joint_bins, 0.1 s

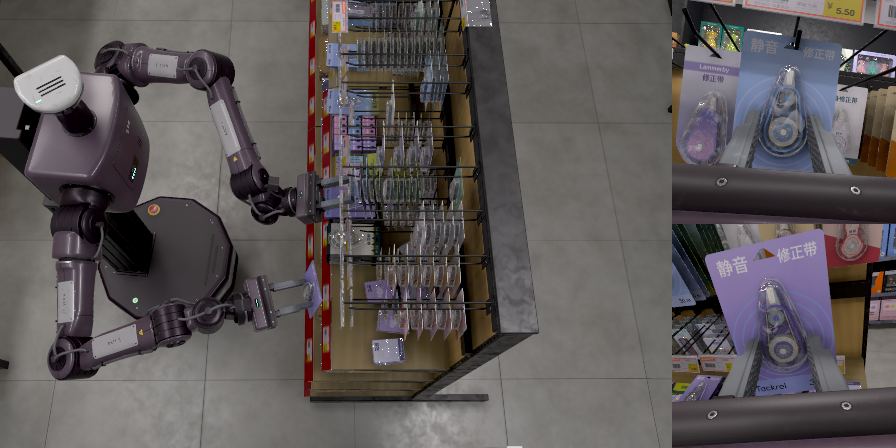R joints 19 78 8 109 -40 -1 94, 613 -358 1216, 92 35 -18, 33 -94 -11, 40. L joints 114 -11 -114 66 -34 -81 148, 692 -125 1270, 89 10 44, 8 -100 5, 41. Torso joints 679. Base. Camera 689 -689 2490, -1 37 -93, 100 8 2

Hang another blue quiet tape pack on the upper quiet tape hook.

127 128 129 128 128 128 128 77 128 128 128 128 128 128 128 148 128 128 128 128
